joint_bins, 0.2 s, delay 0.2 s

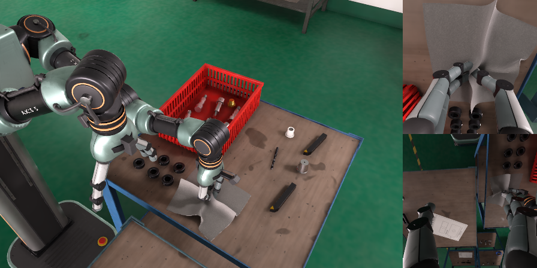R joints 105 -23 11 6 -115 -65, 623 12 1261, 0 0 -100, 0 100 0, 126, tips 0 -75 146, 12 74 147, -12 74 147. L joints 64 -1 40 -1 -104 92, 691 226 987, 1 1 -100, 1 -100 -1, 0, tips 0 10 145, 12 -2 147, -12 -4 146. Torso joints 737. Camera 964 -227 1788, -38 57 -72, 83 55 0

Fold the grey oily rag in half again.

128 128 128 128 128 128 255 128 128 128 128 128 128 128 128 128 128 128 141 128 120 128 0 128 128 128 128 128 128 128 128 128 128
